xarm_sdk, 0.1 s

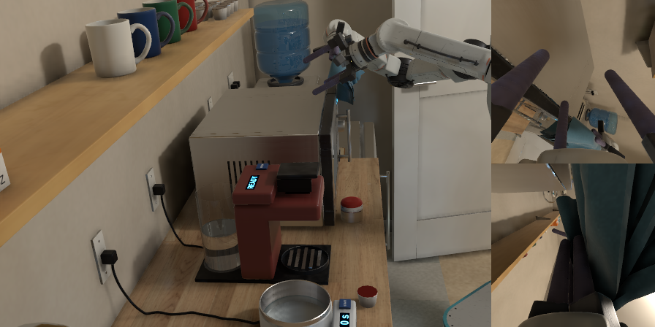R 504 -432 401, 70 71 -11, -55 44 -70, 8. L 679 -321 387, 44 -76 -47, 23 -41 88, 100. Camera 1713 889 793, -49 -78 -38, -82 56 -10
right.set_servo_cartesian([504.4, -431.6, 400.9, -98.5, 44.6, -50.7])
right.set_gripper_position(62)
left.set_servo_cartesian([679.4, -321.1, 386.8, 118.1, -0.1, 30.1])
left.set_gripper_position(736)

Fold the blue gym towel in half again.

right.set_servo_cartesian([520.4, -448.5, 400.5, -98.5, 44.6, -50.9])
right.set_gripper_position(31)
left.set_servo_cartesian([679.3, -321.2, 386.8, 118.1, -0.1, 30.1])
